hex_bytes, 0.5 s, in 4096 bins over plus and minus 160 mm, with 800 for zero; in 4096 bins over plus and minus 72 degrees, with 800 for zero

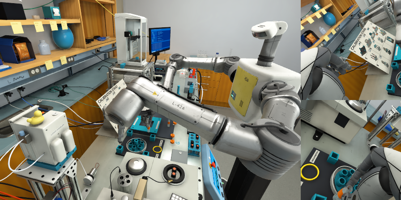R 5 597 818, 1 100 1, -47 1 -88, 3, tips 17 38 134, 17 65 135, 7 49 68, -11 47 60. L -118 381 502, -12 96 24, 44 26 -86, 104, tips 9 10 133, 25 -112 135, 6 -113 135, -11 -113 131. Base. Camera 731, 1 46 89, 100 -3 0

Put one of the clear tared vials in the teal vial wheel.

7BFAFA97A803804798FFB8008008008008008008008008008008008007FB807801800800800000800800800800800800800800800800800800800800800
